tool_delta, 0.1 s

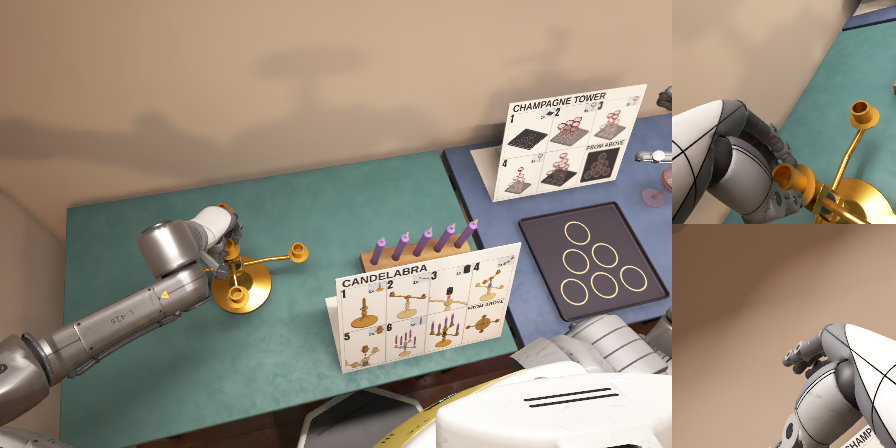R 596 565 495, -86 11 49, 44 -30 85, 104, tips 9 -10 133, 25 112 135, 7 113 135, -11 113 131. L -169 866 378, 0 100 -1, -34 -1 -94, 21, tips 15 -32 134, 25 -70 136, 7 -69 135, -11 -45 62. Base. Camera 1123, 6 89 45, 100 -7 0

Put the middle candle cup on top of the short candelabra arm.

R500500500500500500500 L500500499501500501498t500500499i500500500m500500500r500501502 B500500500
